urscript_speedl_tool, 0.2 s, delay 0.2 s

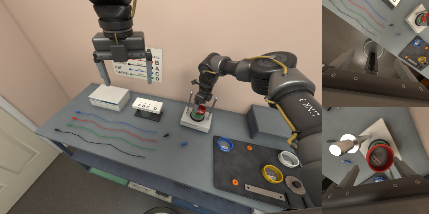R 239 558 546, 0 100 0, 67 0 74, 94. L -94 212 316, 0 100 0, 100 0 9, 110. Base. Camera 741, 0 72 70, 100 0 0

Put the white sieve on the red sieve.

speedl(in_tool([-0.172, -0.109, -0.025, 0.01, -0.02, 0.13]), a=5) # right
rq_move(37) # right
speedl(in_tool([0.000, 0.000, 0.000, 0.00, 0.00, 0.00]), a=5) # left
rq_move(0) # left
set_base([0.000, 0.000, 0.00])
